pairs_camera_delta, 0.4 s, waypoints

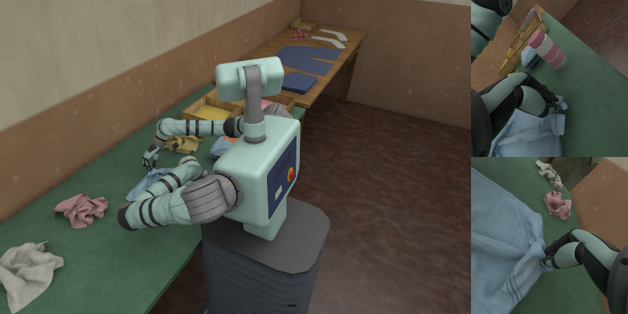R -373 49 1523, -2 80 60, -83 32 -45, 0, tips 12 34 106, 18 46 106, 2 45 106. L -136 128 1434, -2 80 60, -25 58 -77, 0, tips 12 -28 105, 18 -40 105, 4 -40 106. Base. Camera 1016, 2 -80 -60

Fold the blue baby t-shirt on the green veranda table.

R: position x=-5 y=-3 z=+9 rotation rx=-0.3 ry=+4.1 rz=+3.0 thumb thumb_x=+5 thumb_y=+34 thumb_z=-18 index index_x=-2 index_y=-21 index_z=-11 middle middle_x=+2 middle_y=-12 middle_z=-6 | L: position x=+5 y=+1 z=+3 rotation rx=+0.0 ry=-1.5 rz=-1.2 grip=+1 thumb thumb_x=+5 thumb_y=-32 thumb_z=-15 index index_x=-3 index_y=+20 index_z=-11 middle middle_x=+0 middle_y=+11 middle_z=-6 | base forward=+0 left=+0 turn_left=+0.0
